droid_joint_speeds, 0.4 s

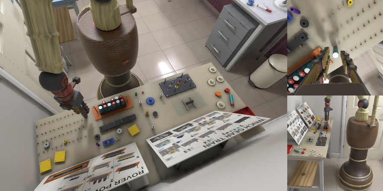R joints 45 20 33 96 0 30 1, 411 -378 74, 1 -1 -100, -71 -70 0, 31. Torso joints 249. Base. Camera 812 -298 774, -38 29 -88, 57 82 2

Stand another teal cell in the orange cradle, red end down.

[0.00, 0.00, 0.00, 0.00, 0.00, 0.01, 0.00, 0.76, 0.000, 0.000, 0.000, 0.000]
